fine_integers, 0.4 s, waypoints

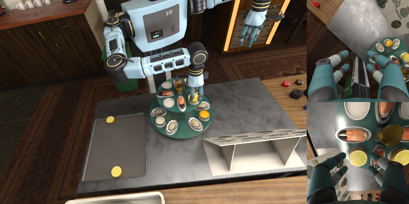R 456 -16 264, 0 0 -100, -93 37 0, 52, tips 19 -34 131, 19 34 131, -19 34 130, -19 -34 131. L 403 294 402, 0 0 -100, 44 -90 0, 41, tips 18 29 131, 19 -28 132, -19 -28 131, -19 29 131. Base. Camera 864 -310 824, -63 14 -77, 39 91 -15
45596,-1599,26358,-17577,26010,19,5228,1883,-3434,13093,1857,3414,13090,-1857,3431,13048,-1857,-3380,13087,40252,29443,40228,30563,7103,-80,4056,1847,2856,13097,1857,-2820,13157,-1857,-2835,13125,-1857,2882,13142,0,0,0

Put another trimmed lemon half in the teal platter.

44422,-8384,30011,-17531,26118,47,5193,1882,-3419,13092,1857,3390,13092,-1857,3417,13046,-1857,-3462,13089,40243,29481,40223,30573,7107,-74,4095,1847,2861,13098,1857,-2845,13157,-1857,-2814,13126,-1857,2826,13143,20,0,3
